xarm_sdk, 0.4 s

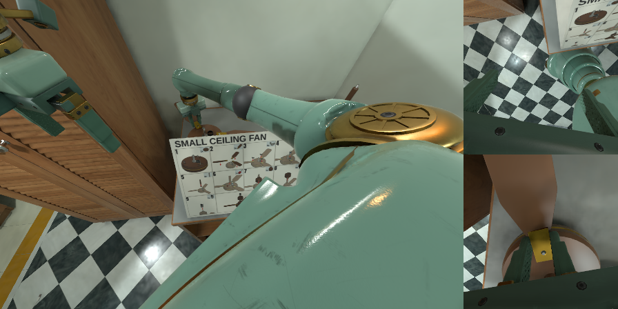R 612 -330 883, 0 0 -100, -19 -98 0, 25. L 404 -4 1208, 0 0 -100, -89 -46 0, 110. Base. Head -46 54. Camera 106 -53 1396, 40 -42 -81, -72 -70 0
right.set_servo_cartesian([612.2, -329.8, 883.5, 179.8, -0.1, -10.8])
right.set_gripper_position(194)
left.set_servo_cartesian([404.3, -3.8, 1207.9, -180.0, 0.0, -62.9])
left.set_gripper_position(850)
base.move(0.0, 0.0, 0.0)
head.move(-45.8, 54.5)

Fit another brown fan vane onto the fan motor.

right.set_servo_cartesian([612.4, -329.9, 875.5, 179.7, -0.2, -10.8])
right.set_gripper_position(0)
left.set_servo_cartesian([404.0, -3.6, 1208.0, -180.0, 0.0, -62.9])
